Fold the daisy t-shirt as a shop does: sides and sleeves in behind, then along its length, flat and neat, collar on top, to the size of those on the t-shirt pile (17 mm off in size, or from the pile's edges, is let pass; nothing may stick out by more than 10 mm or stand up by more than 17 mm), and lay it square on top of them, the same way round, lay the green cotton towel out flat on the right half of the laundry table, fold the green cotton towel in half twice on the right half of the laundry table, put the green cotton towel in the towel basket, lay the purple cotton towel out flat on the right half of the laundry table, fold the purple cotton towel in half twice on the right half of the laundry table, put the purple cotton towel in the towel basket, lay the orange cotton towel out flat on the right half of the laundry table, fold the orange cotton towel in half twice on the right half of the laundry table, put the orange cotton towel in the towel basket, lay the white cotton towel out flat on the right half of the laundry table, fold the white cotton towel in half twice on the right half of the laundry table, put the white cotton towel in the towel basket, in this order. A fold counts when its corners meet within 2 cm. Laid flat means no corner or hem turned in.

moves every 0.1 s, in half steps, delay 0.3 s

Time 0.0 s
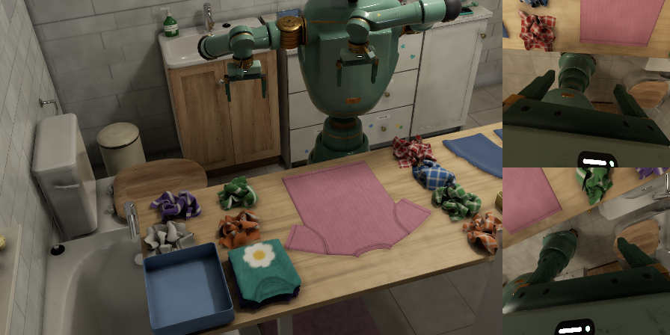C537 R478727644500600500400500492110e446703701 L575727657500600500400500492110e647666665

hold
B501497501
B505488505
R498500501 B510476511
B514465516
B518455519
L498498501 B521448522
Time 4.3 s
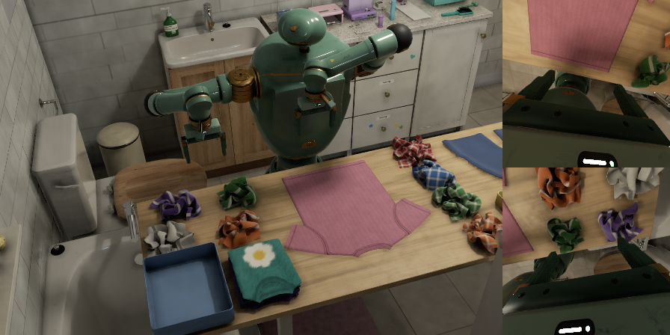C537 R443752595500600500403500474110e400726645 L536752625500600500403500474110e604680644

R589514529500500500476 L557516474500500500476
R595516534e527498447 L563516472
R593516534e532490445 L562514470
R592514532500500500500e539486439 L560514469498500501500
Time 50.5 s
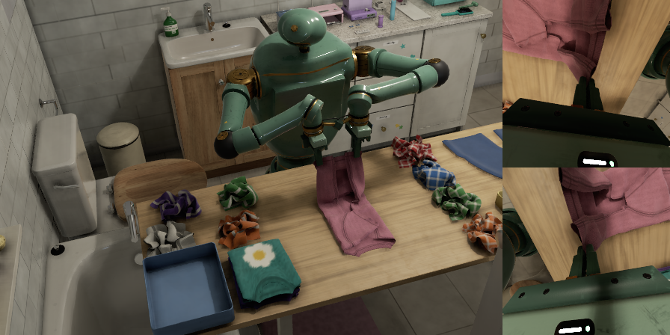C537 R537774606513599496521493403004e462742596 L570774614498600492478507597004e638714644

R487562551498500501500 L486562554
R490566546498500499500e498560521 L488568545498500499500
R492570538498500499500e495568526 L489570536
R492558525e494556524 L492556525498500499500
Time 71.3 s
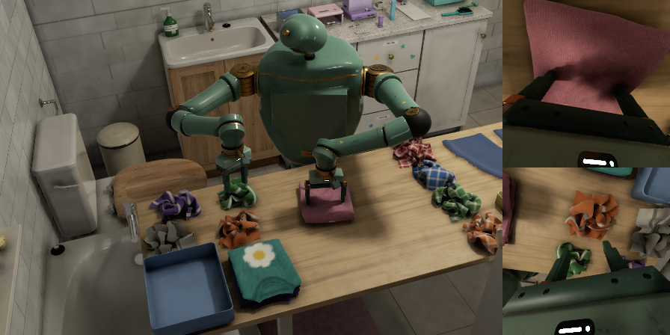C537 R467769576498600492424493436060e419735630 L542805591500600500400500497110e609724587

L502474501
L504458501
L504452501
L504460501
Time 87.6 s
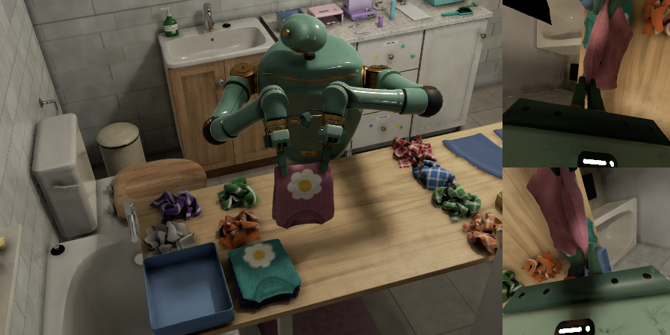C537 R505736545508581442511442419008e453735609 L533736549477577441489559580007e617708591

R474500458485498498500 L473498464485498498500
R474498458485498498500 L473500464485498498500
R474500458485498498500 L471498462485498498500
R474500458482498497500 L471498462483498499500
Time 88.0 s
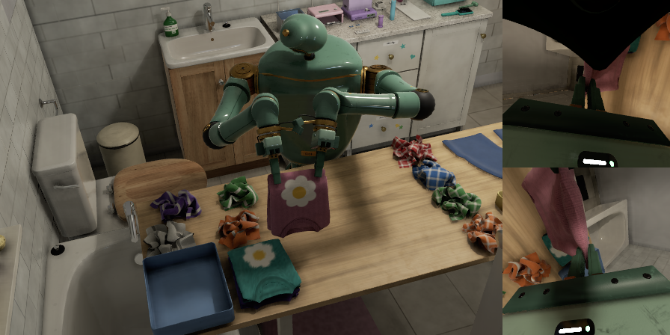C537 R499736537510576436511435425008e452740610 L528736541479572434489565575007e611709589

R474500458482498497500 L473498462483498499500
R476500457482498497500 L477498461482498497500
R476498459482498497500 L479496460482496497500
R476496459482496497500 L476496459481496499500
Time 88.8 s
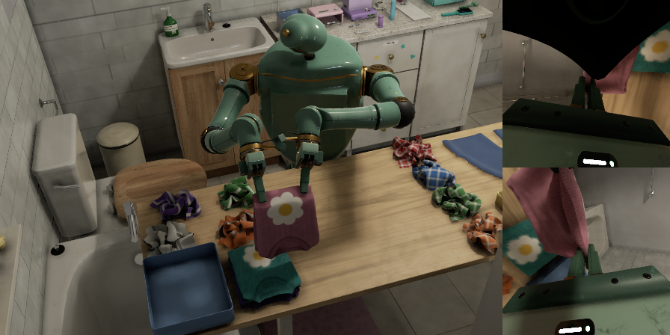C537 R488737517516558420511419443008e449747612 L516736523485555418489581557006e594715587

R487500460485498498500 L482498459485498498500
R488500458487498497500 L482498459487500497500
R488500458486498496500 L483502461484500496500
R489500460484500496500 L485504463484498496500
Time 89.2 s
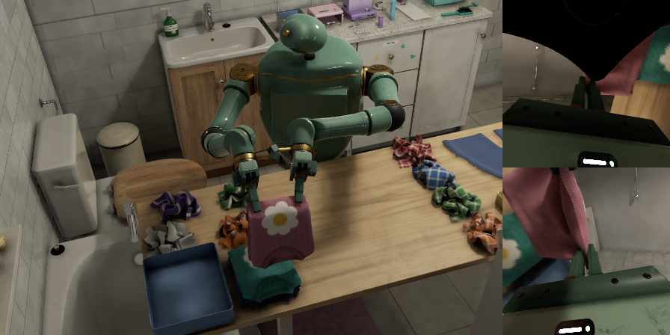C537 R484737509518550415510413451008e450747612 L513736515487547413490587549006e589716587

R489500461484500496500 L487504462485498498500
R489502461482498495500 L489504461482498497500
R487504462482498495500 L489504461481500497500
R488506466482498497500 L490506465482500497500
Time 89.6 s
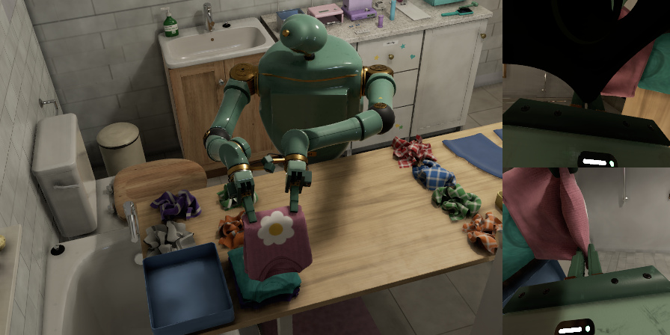C537 R482738499520541411509409460008e452747611 L509737506489539409492591540006e581719587

R493506469484498496500 L494506471484498496500
R499508475487500497500 L497510476487498497500
R498510480491500498500 L500512479491500498500
R501514481493500498500 L501514483494500500500
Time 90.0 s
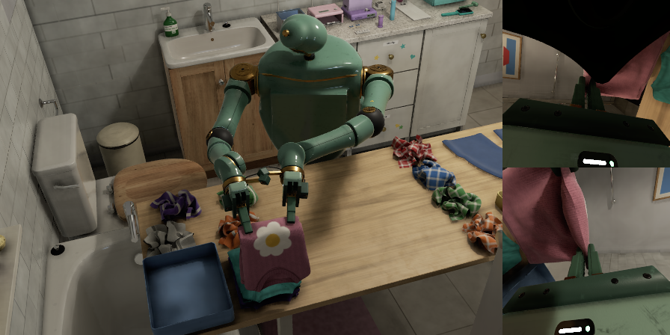C537 R479739491522530407507405471008e455746610 L507739498491528404494596529006e574722589

R501512483493500498500 L500514485494500500500
R501512489493500498500 L500512492493500498500
R501508496 L499506498
L500504500496500499500
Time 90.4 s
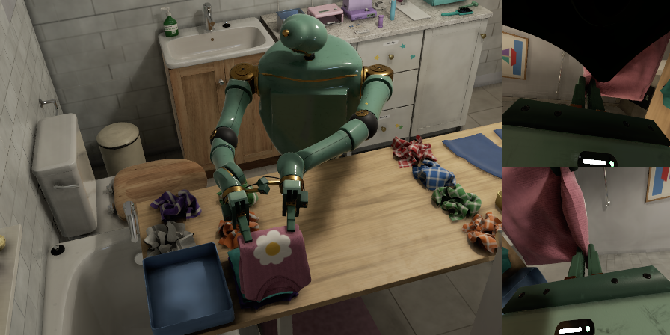C537 R479742486523524406506403477008e458745609 L506742493492523403495597523006e570726590

hold
hold
hold
hold
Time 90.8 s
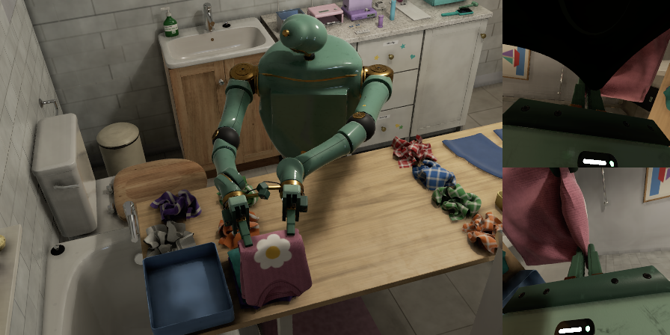C537 R479744485523522405505402479008e460745608 L506744492492520402496598520006e568728590

hold
hold
hold
hold
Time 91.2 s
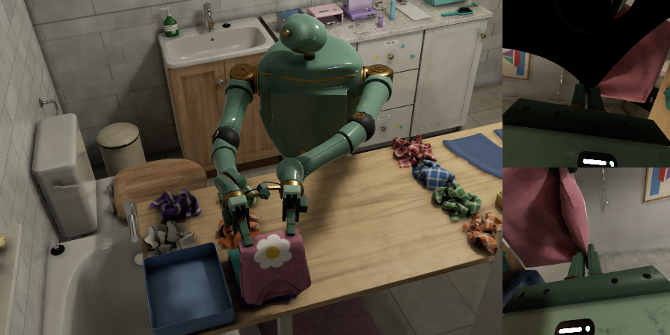C537 R479744485523522405505402479008e460745608 L506744492492520402496598520006e568728590

hold
hold
hold
hold
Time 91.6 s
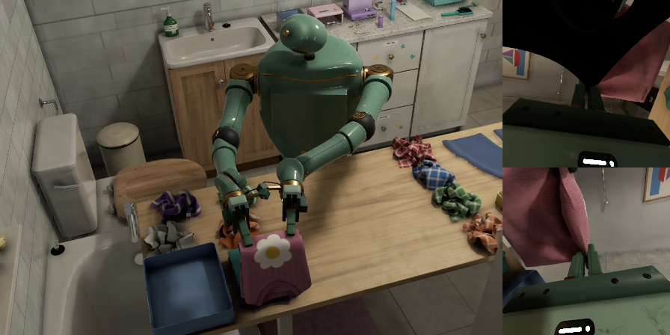C537 R479744485523522405505402479008e460745608 L506744492492520402496598520006e568728590

hold
hold
hold
hold
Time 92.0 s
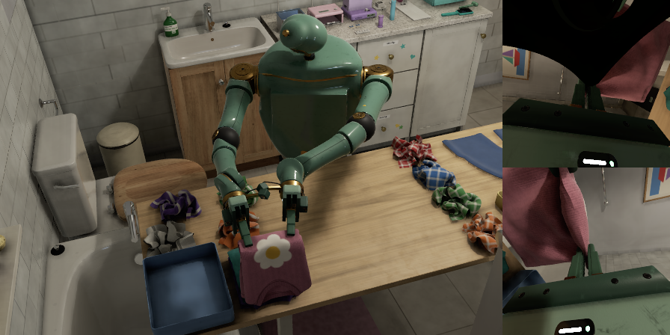C537 R479744485523522405505402479008e460745608 L506744492492520402496598520006e568728590

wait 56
R499508502 L499506504500500500500
R499520502500500500500 L498518507502500501500
R498532507502500501500 L498530509
R498536515504500501500 L499534511502500501500
R494534522507498502500 L497534519507498502500e504506499
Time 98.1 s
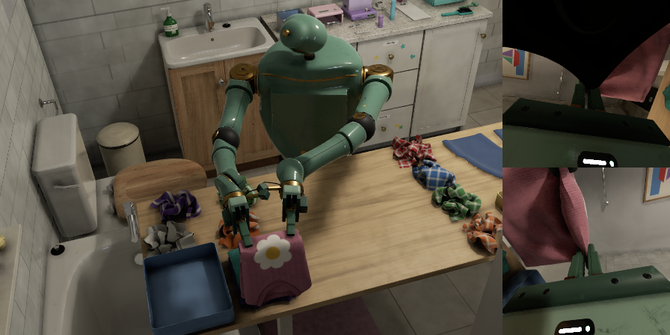C537 R478746485523522405505402479008e460745608 L506745493492520402495598521006e568728590

R492532525509498504500 L493530527509498502500
R492526529511498503500 L491524534511498501500
R493522533511498503500 L490522538513498503500
R490516538511498503500 L490516540514498504500
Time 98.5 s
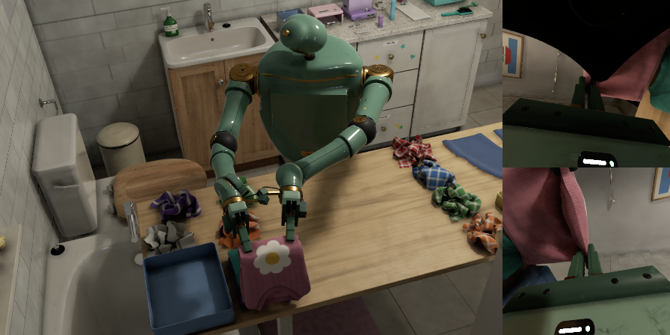C537 R477753488523526406507403475008e457750610 L505753495492524403494597525006e569731590

R489512541511498503500 L490512538511498503500
R490510540511498503500 L489512536511498503500
R492512538513498503500 L490516538511498503500
R490514538511498503500 L490516538511500503500
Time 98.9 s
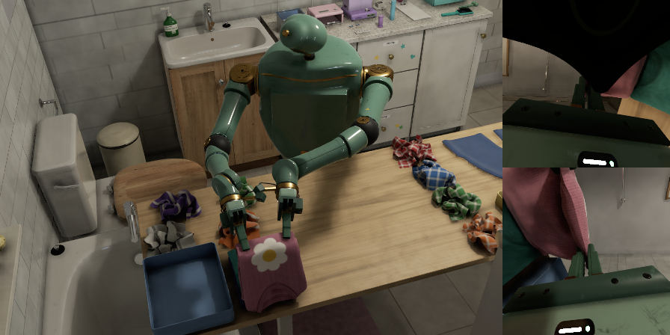C537 R475758496523536410509407466008e450757615 L503757504493534406491593534006e571731589

R488518539511498503500 L488518539511500503500
R490518538511498503500 L488518539511498503500
R491520536511498503500 L490520538509498504500
R493522533511500503500e488514516 L493524535511500503500e500504500
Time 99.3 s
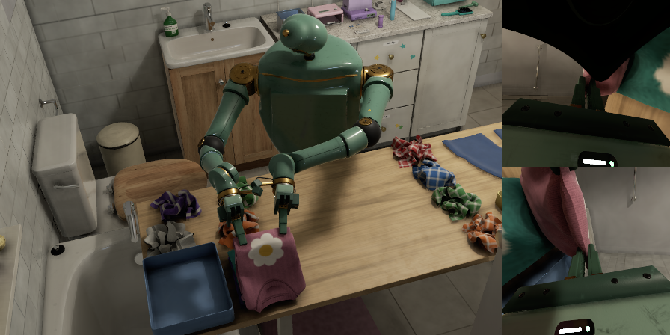C537 R473761504523543413512410459008e445760618 L501761511492541409489590541006e572732589

R495524533511500503500 L493528533513500503500e500504500
R493528533513500503500 L493530533513500503500e498508501
R488532532513500503500 L492532531511500503500
R490530530512500505500 L492528529512500505500
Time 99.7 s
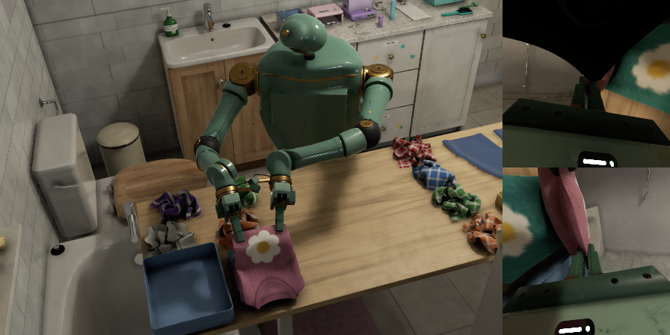C537 R471766511523550417513413452008e441763622 L499766519492548412487587548006e572734589

R490530530512500505500 L494530529514500504500
R494534529513498503500 L494532529513500503500
R495536526513498503500 L493534527511498503500
R494536522511500503500 L495534526511498503500
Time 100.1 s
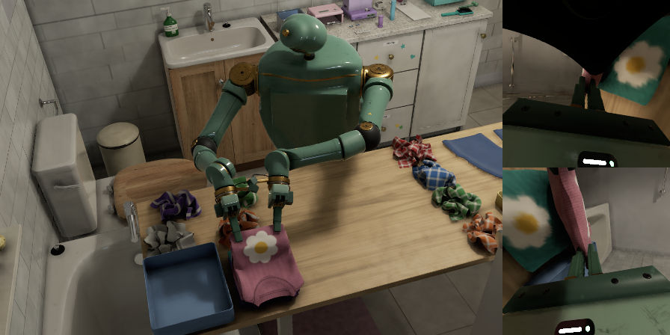C537 R469773518521558421516418444008e438765626 L497772525490555417485582556006e572736589

R494536522511500503500 L498534523513500503500
R494538522514500504500 L498536521514500504500
R493538521514500504500 L495540520514500504500
R493540519511500503500 L495542518511500503500
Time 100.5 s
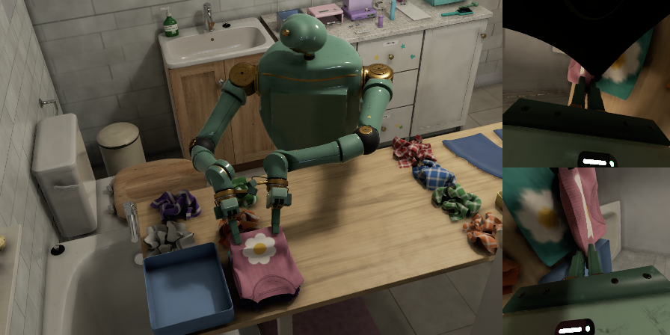C537 R468781523520565427517424438007e435767628 L496780531490562422483576562006e572740590

R492536517511500503500 L496538516511500503500
R496530514509500504500 L497532513509500504500e501508502
R498520509507500502500 L498522509507500502500
R499510504
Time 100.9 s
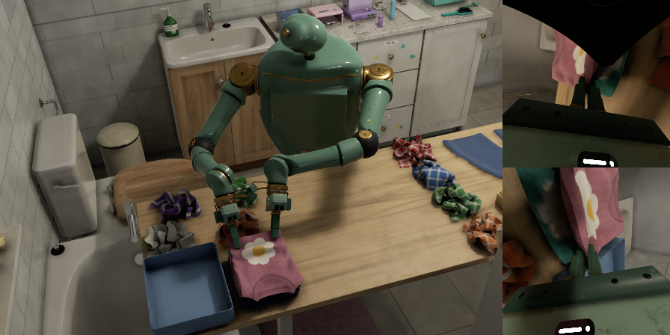C537 R466789527519571433519430431007e434768630 L495789535488568428481570569006e572744590

R501502502
L501500502
hold
hold
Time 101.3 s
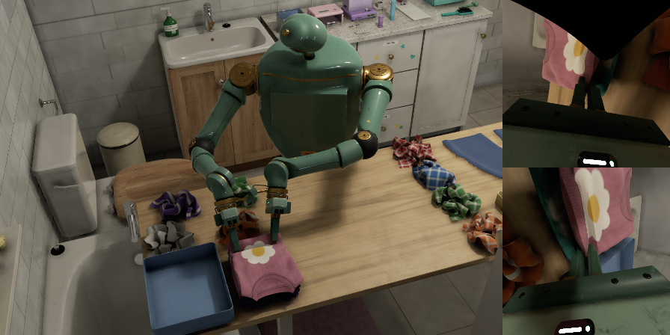C537 R466793528518574436520433428008e434769631 L495793536488571430481567572006e572745591

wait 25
R499502502 L501502502500500500500
R499504504498500501500 L499504504498500501500
R500506506496500499500 L498506509496500499500
R500506506496500499500 L498506509
hold
R501502502500500500500
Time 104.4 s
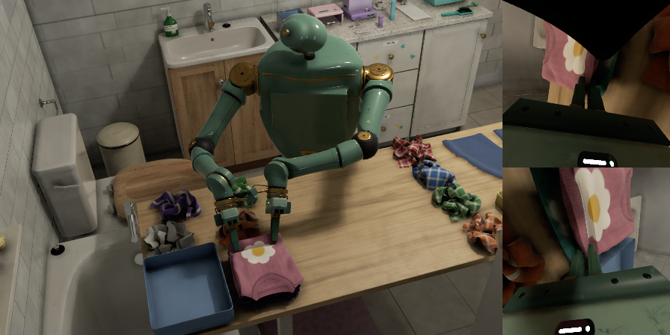C537 R466793528518574435520433429008e434769631 L495793536488570430481568571006e572746591

L501502502
hold
R501500502500500500540 L501500502500500500540
R501494498500500500540 L501494498500500500540
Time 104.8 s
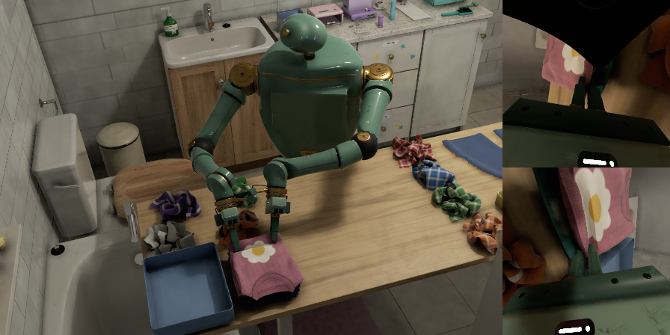C537 R466794529518572433519431431008e434771633 L495794537488569428481569569007e571746591

R502488493502500499537 L501492498502500501530
R502488493 L501492496
R501484498 L501486498
R500482506 L501482504
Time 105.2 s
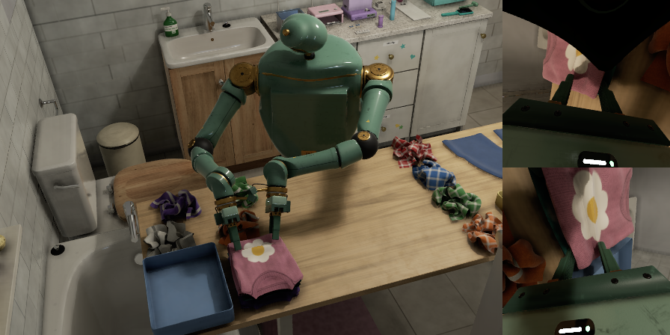C537 R466793529518572433519430431049e433771633 L495792537488568428481570569049e572746591

R498484515 L499482513
R496488522 L494488516
R495490526 L493490521
R494488531 L490486530
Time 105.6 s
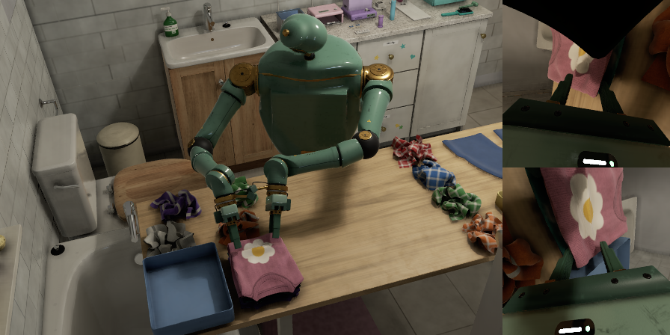C537 R466790529519572433519431430050e433769632 L495790537488569428481569570050e572745591

R491484536 L491482534
R490478538 L490478538
R490474540 L490476540
R489468543505500503500 L487468543504500501500
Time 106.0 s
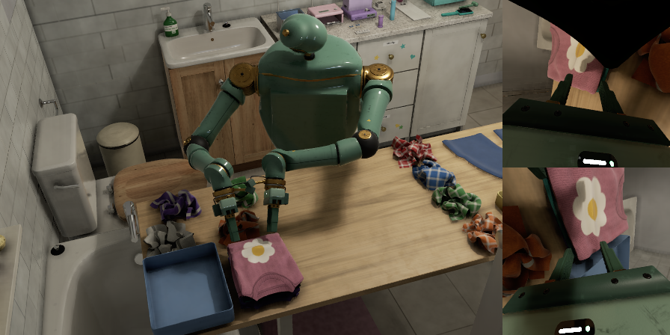C537 R465788535518572433519431430050e430769635 L493787542488569428481569570050e572744591

R488462545509500504500 L486462547509500502500e489476499
R486456547509500502500 L487460549509500502500
R488458545509498502500 L490462546507500502500
R491472527 L494476529504500501500
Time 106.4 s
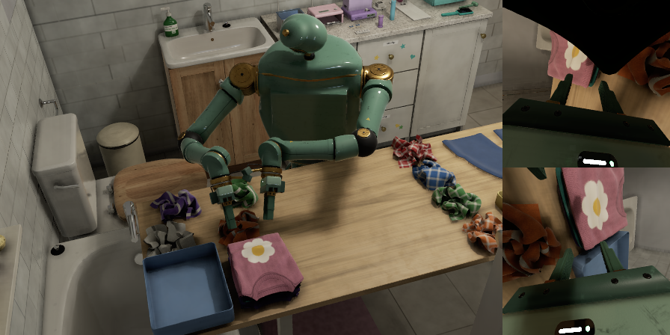C537 R463782544517574435520432429050e424767640 L491781551487570430480568571050e571743591

L498490509
R500500500 L500500500
hold
hold
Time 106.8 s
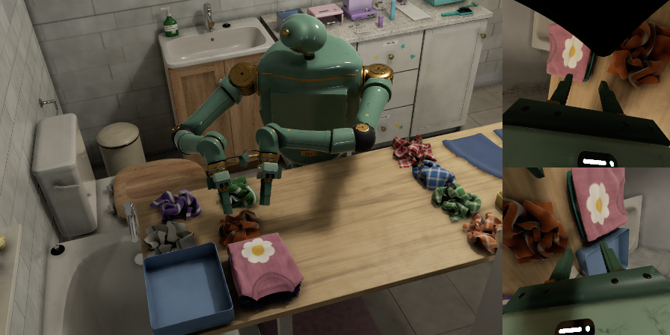C537 R460775551517577438521436426050e418762643 L489775559486573433480564574050e569738591

R501498502
B500500503
B500500512
B500500525
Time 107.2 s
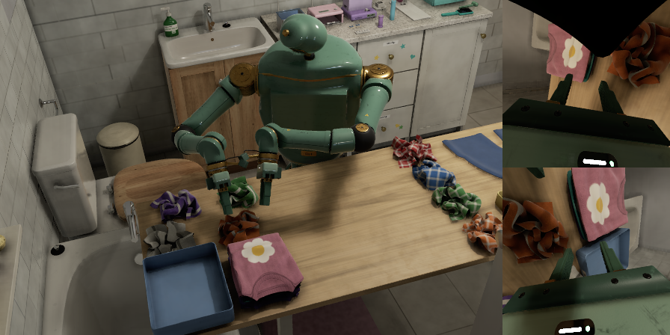C537 R460775551517577438521436426050e418762643 L489775559486573433480564574050e569738591

B500500539
B500499551
B500499560
B500499568
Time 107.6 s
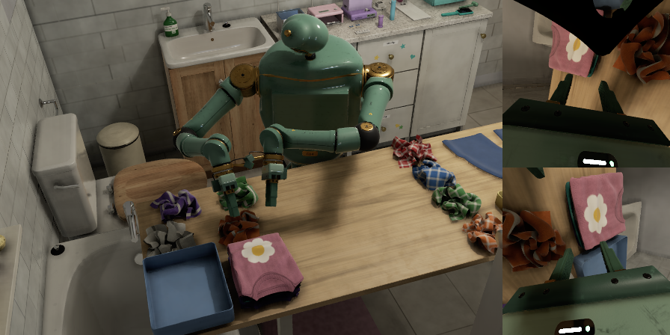C537 R468775547521577439525436427050e420762638 L496775556490573432476564573050e572738592

B500499573
B500499575
B500499576
B500499573
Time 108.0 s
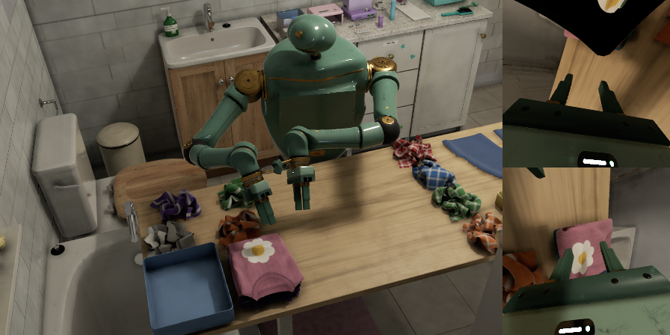C537 R497775536531577444538436433050e432762618 L523775550503573432463564567050e590738599

B500499567
B500499558
B500499548
B500500537
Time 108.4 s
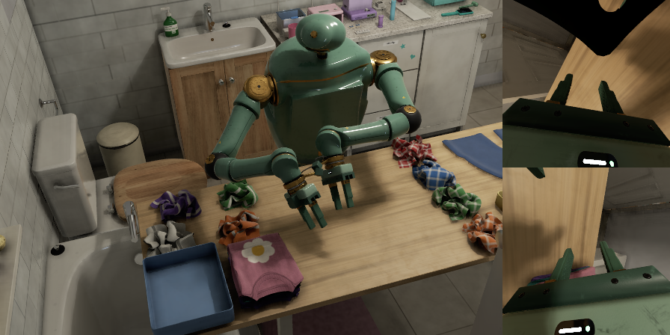C537 R533775531543577453552436443050e452762596 L555775550517573434449564557050e610738613

B500500524
B500500510
hold
hold
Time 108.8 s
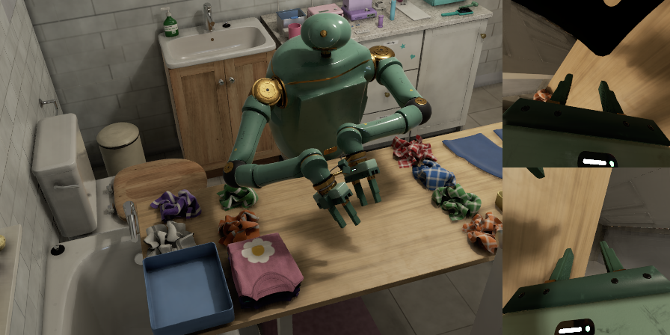C537 R556775531549577459559436451050e469762583 L575775554526573437442564550050e623738625

hold
hold
R489498497501508498490
R475496491505516495500
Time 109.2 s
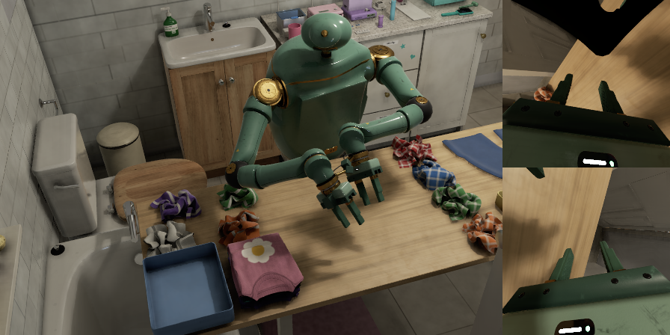C537 R556775531549577459559436451050e470762583 L575775554527573437442564550050e623738625

R461492486507524490500
R453492482509530487500
R450494479509532489500
R450492479509532489500
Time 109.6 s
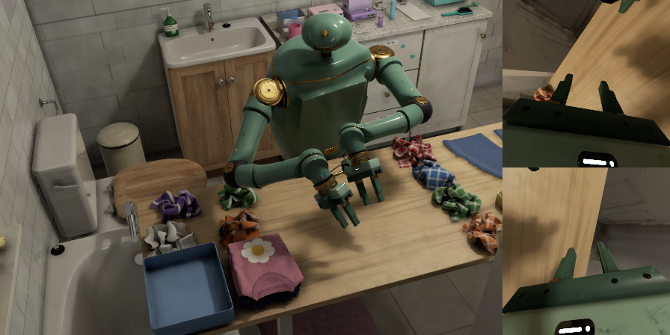C537 R553775530548576457553436445040e468762584 L575775554527573437442564550050e623738625

R451494480511534487500
R450496483511534487500
R451496480509532489500
R452496478509532489500
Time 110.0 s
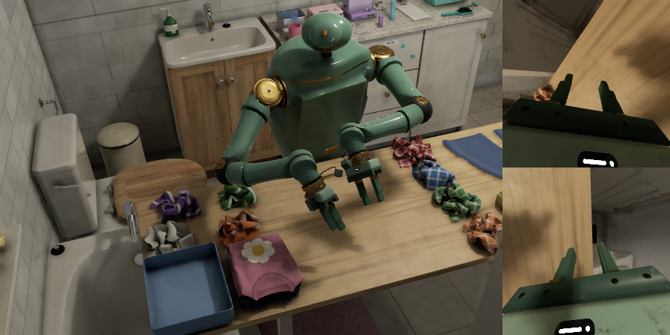C537 R542773525544575451532436430040e461760586 L575775554527573437442564550050e623738625

R453496480509534487500
R451496482509534487500
R454498484511532489500
R453498482511532489500
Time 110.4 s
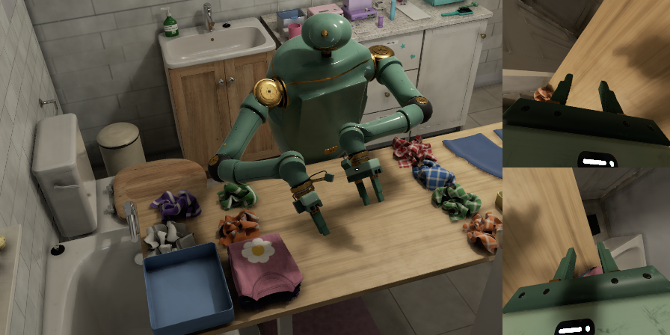C537 R531773521538575447507440420040e455758589 L575775554527573437442564550050e623738625

R453498480509534487500
R453500482509532487500
R453498482509532489500
R455498481509532489500
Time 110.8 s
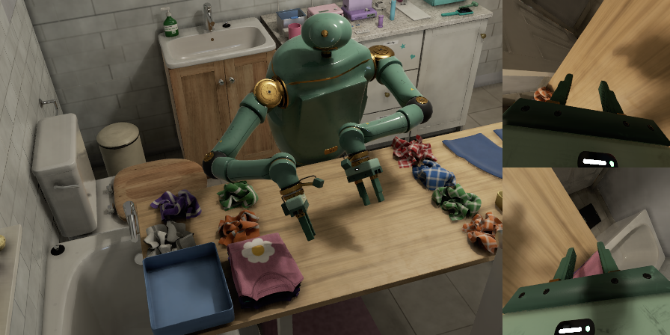C537 R521773517532576444482447417040e451756591 L575775554527573437442564550050e623738625

R455496481509534487500
R451498482511534487500
R440500479510530485500
R426504473511528480500e478494517
